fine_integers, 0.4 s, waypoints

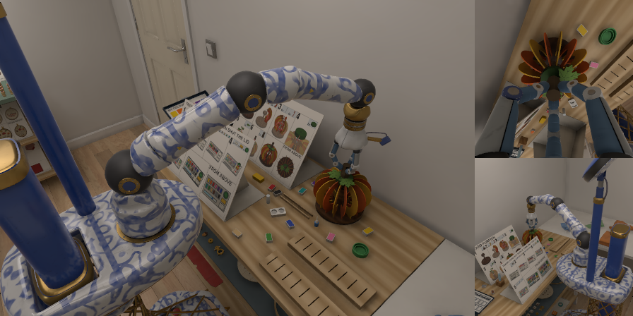R 642 -207 184, 0 1 -100, -100 -4 0, 17, tips 0 -17 146, 14 8 146, -14 8 146. Base. Camera -58 -645 821, 45 66 -60, 80 -60 -6
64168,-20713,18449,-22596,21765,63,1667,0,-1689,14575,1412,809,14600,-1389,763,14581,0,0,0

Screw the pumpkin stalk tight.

64247,-20815,18325,-22612,21750,48,2076,0,-1963,14605,1630,939,14648,-1525,790,14597,-13,-46,2
